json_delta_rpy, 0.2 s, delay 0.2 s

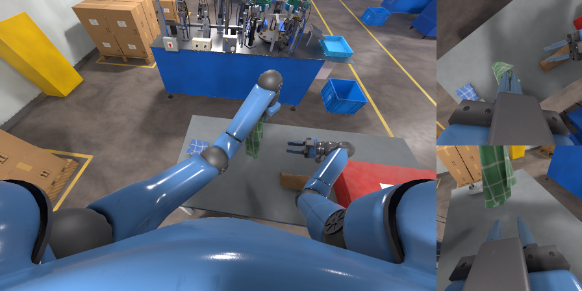R 508 -385 1013, 36 81 -46, 92 -38 4, 36. L 576 -224 1173, 21 -24 -95, -80 -59 -3, 6. Base. Head 0 58. Camera 99 0 1682, 53 0 -85, 0 -100 0

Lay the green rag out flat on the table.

{"right": {"position": {"x": 14.2, "y": 24.0, "z": 6.9}, "rotation": {"roll": 5.4, "pitch": -2.2, "yaw": -1.0}}, "left": {"grip": 0.03}}
